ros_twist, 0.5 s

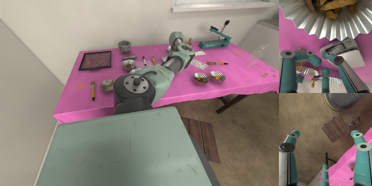R 522 2 257, 0 0 -100, 0 100 0, 142, tips 0 -82 147, 71 41 147, -71 41 147. L 472 767 26, 28 20 -94, -96 2 -28, 12, tips 0 -3 145, 16 -9 108, -17 -9 109. Camera 38 75 532, 10 60 -79, 99 -17 0

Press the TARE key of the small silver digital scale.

right_twist: {linear: {x: 0.001, y: 0.001, z: -0.001}, angular: {x: 0.00, y: 0.00, z: 0.00}}
right_gripper: {position: 0.142}
right_thumb: {thumb_x: 0.000, thumb_y: 0.000, thumb_z: 0.000}
right_index: {index_x: 0.000, index_y: 0.000, index_z: 0.000}
right_middle: {middle_x: 0.000, middle_y: 0.000, middle_z: 0.000}
left_twist: {linear: {x: 0.002, y: -0.002, z: 0.098}, angular: {x: 0.00, y: 0.00, z: 0.00}}
left_gripper: {position: 0.012}
left_thumb: {thumb_x: 0.000, thumb_y: 0.006, thumb_z: 0.003}
left_index: {index_x: 0.000, index_y: 0.000, index_z: 0.000}
left_middle: {middle_x: 0.000, middle_y: 0.000, middle_z: 0.000}
